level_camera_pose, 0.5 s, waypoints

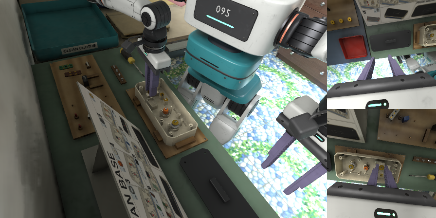R 2 506 543, 0 100 1, -47 -1 88, 20. L 273 394 194, 0 100 0, -48 0 88, 50. Base. Camera 583, 7 74 67, 100 -9 0
R500626386500600501453499588020 L568599298500600500452500588050 B500500500

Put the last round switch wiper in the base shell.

R514628375500600500453500588000 L568598298500600500453500588050
